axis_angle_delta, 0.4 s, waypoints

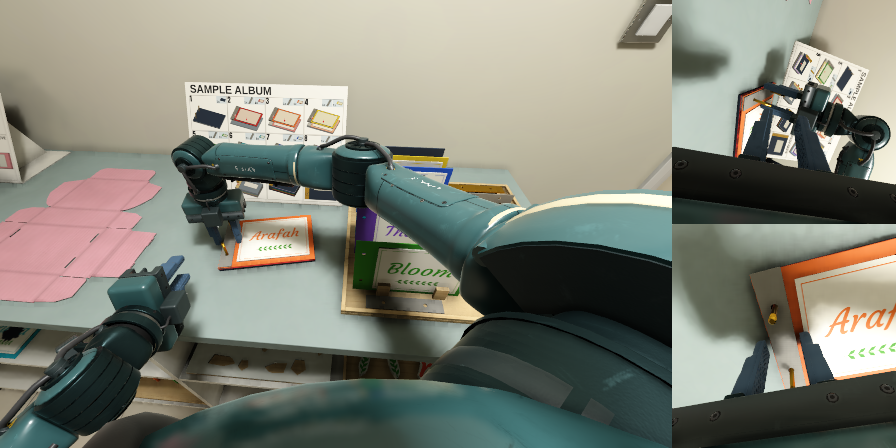R 588 -97 28, 0 1 -100, -47 -88 -1, 36. L 474 7 111, 82 -45 -34, 30 -16 94, 26. Base. Head -36 44. Camera 96 -48 486, 58 -42 -70, -59 -81 0

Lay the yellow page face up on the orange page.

right position: -0.6 -0.8 5.0; rotation: 0.52 -0.55 -0.66 0.9
left position: -0.1 0.0 0.0; rotation: -0.11 -0.97 0.20 0.7
base: 0.0 0.0 0.0
